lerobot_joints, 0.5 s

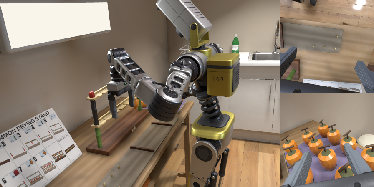R joints 58 79 -123 113 -44 -73 -39, 392 -454 905, 90 -37 -24, -38 -92 0, 62. L joints 106 107 -78 134 -74 113 -151, 220 400 1131, 0 0 -100, 0 100 0, 110. Torso joints 485. Base. Camera -331 1128 1489, 51 -80 -31, -85 -51 -9
{"right_j1.pos": 58.2, "right_j2.pos": 79.2, "right_j3.pos": -122.7, "right_j4.pos": 112.7, "right_j5.pos": -43.7, "right_j6.pos": -73.3, "right_j7.pos": -39.2, "right_grip.pos": 56, "left_j1.pos": 106.3, "left_j2.pos": 107.5, "left_j3.pos": -78.1, "left_j4.pos": 133.8, "left_j5.pos": -73.7, "left_j6.pos": 113.0, "left_j7.pos": -150.8, "left_grip.pos": 100, "t1.pos": 484.7, "forward.pos": 0.0, "left.pos": 0.0, "turn_left.pos": 0.0}

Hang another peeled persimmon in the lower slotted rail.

{"right_j1.pos": 56.0, "right_j2.pos": 79.6, "right_j3.pos": -122.9, "right_j4.pos": 109.9, "right_j5.pos": -43.7, "right_j6.pos": -74.3, "right_j7.pos": -35.5, "right_grip.pos": 56, "left_j1.pos": 106.3, "left_j2.pos": 107.4, "left_j3.pos": -78.1, "left_j4.pos": 133.8, "left_j5.pos": -73.7, "left_j6.pos": 113.0, "left_j7.pos": -150.8, "left_grip.pos": 100, "t1.pos": 484.7, "forward.pos": 0.0, "left.pos": 0.0, "turn_left.pos": 0.0}
